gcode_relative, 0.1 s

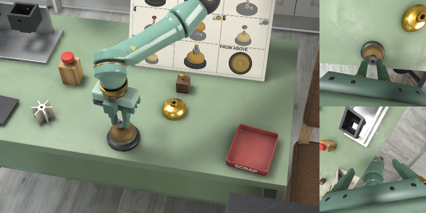R 469 -105 254, 0 0 -100, 0 -100 0, 110. L 545 438 75, 0 0 -100, -61 79 0, 25. Base. Camera 852 1260 1114, -30 -58 -75, -85 52 -6

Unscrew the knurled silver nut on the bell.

T2 G91 G1 X0.0 Y0.0 Z-0.5 A0.0 B0.0 C12.0 S0.0
